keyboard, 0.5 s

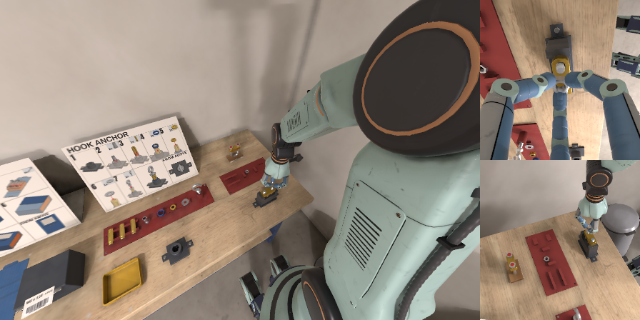R 133 549 359, 0 100 0, -13 0 -99, 14, tips 0 -14 146, 13 8 146, -13 8 146. Base. Camera 675, 0 75 66, 100 0 0

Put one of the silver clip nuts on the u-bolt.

> d5 f12 x14
